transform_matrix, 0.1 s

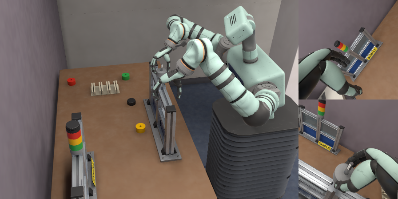R 500 -47 339, 1 39 -92, 100 0 1, 41, tips 14 11 104, 18 65 105, 4 65 106. L 557 331 464, 0 6 -100, -99 14 0, 59, tips 10 -4 104, 18 -76 105, 4 -75 105. Base. Camera 793 1277 1142, -14 -80 -58, -98 18 0
right matrix: -0.003 1.000 0.015 0.500 0.920 -0.003 0.393 -0.047 0.393 0.015 -0.920 0.339; gripper: 0.041; thumb: 0.014 0.011 0.104; index: 0.018 0.065 0.105; middle: 0.004 0.065 0.106
left matrix: -0.138 -0.990 0.005 0.557 -0.989 0.138 0.062 0.331 -0.062 0.004 -0.998 0.464; gripper: 0.059; thumb: 0.010 -0.004 0.104; index: 0.018 -0.076 0.105; middle: 0.004 -0.075 0.105
base: 0.000 0.000 0.000

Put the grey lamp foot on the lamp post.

right matrix: -0.003 1.000 0.013 0.499 0.920 -0.002 0.392 -0.047 0.392 0.013 -0.920 0.312; gripper: 0.027; thumb: 0.015 0.029 0.101; index: 0.018 0.055 0.103; middle: 0.004 0.056 0.104
left matrix: -0.137 -0.991 0.006 0.557 -0.989 0.137 0.062 0.331 -0.063 0.003 -0.998 0.464; thumb: 0.010 -0.003 0.104; index: 0.018 -0.075 0.106
